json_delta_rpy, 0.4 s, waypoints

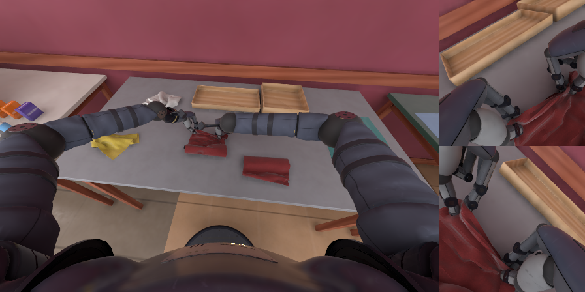R 593 2 17, 0 5 -100, 99 13 1, 0, tips 15 36 126, 24 48 125, 7 50 127, -10 40 66, -21 39 60. L 612 119 36, -14 -31 -94, -91 41 -1, 0, tips 15 -36 125, 24 -49 125, 8 -49 126, -10 -43 56, -22 -42 51. Base. Head 0 54. Camera 123 0 584, 58 0 -81, 0 -100 0

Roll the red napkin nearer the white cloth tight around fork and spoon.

{"right": {"position": {"x": -6.7, "y": -0.4, "z": 18.2}, "rotation": {"roll": 1.0, "pitch": 0.5, "yaw": 1.1}, "thumb": {"thumb_x": 0.8, "thumb_y": 14.8, "thumb_z": -4.7}, "index": {"index_x": -1.9, "index_y": -6.0, "index_z": -1.7}, "middle": {"middle_x": -0.8, "middle_y": -8.9, "middle_z": -3.9}, "ring": {"ring_x": 0.0, "ring_y": 0.0, "ring_z": -5.5}, "little": {"little_x": 1.0, "little_y": 0.9, "little_z": -4.1}}, "left": {"position": {"x": -9.7, "y": 1.5, "z": 11.8}, "rotation": {"roll": 0.0, "pitch": 0.5, "yaw": 0.0}, "thumb": {"thumb_x": 1.0, "thumb_y": -14.6, "thumb_z": -4.6}, "index": {"index_x": -1.9, "index_y": 5.8, "index_z": -2.3}, "middle": {"middle_x": -1.7, "middle_y": 7.5, "middle_z": -3.9}, "ring": {"ring_x": -0.3, "ring_y": 0.5, "ring_z": 0.5}, "little": {"little_x": 0.6, "little_y": 0.6, "little_z": 0.5}}}
